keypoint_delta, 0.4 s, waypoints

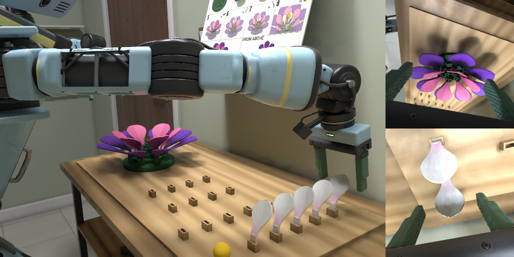R 301 264 682, 15 98 9, -54 0 84, 80. L -316 125 1241, 25 90 -36, 80 2 60, 110. Base. Camera 351, -1 21 98, 100 4 0

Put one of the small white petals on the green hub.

R499505501501500500501501500 L500500500 B500500500
